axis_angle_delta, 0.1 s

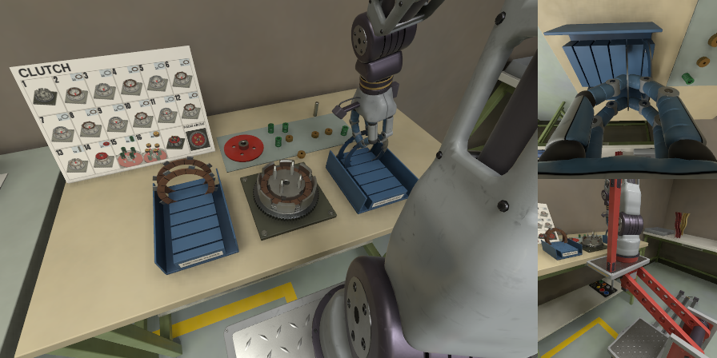R 642 -220 996, 0 -26 -97, 100 0 0, 0, tips 19 -5 145, 18 6 146, -18 6 145, -18 -5 145. Base. Head -19 49. Camera 288 165 1373, 62 -21 -76, -32 -95 0

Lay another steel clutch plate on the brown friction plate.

position: 0.0 0.0 3.2; rotation: 0.33 0.94 0.00 1.5; thumb: 0.0 3.1 -2.3; index: 0.0 -4.4 -3.8; middle: 0.0 -4.3 -3.6; ring: 0.0 4.3 -3.6
base: 0.0 0.0 0.0
